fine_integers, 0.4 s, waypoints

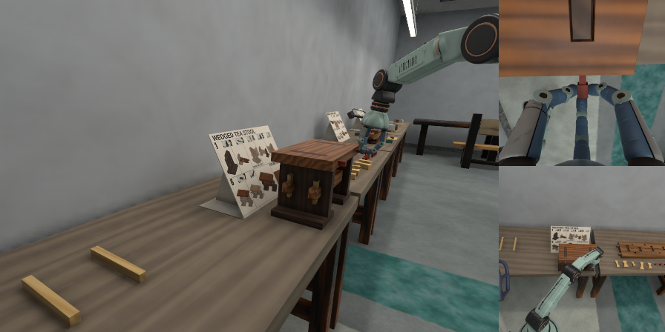R 502 -452 212, 15 0 -99, -51 -86 -8, 11, tips 0 -14 147, 14 9 147, -9 5 144. Base. Camera 328 655 399, 51 -83 -25, -85 -53 4
50237,-45212,21188,-29762,8247,-2251,1112,0,-1400,14662,1388,900,14671,-885,495,14417,0,0,0

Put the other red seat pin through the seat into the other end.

50231,-45185,21213,-29755,8238,-2292,1598,0,-1740,14671,1709,1033,14694,-1175,708,14414,-2,1,0
